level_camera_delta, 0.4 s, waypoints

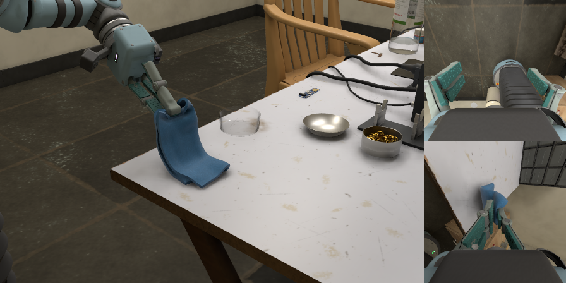R -65 317 731, 54 51 -67, 32 -86 -40, 6. L -354 134 1204, 0 100 0, 74 0 -67, 120. Camera 395, 0 45 89, 100 0 0

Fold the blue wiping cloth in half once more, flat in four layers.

R518473480486498489499 L500500500
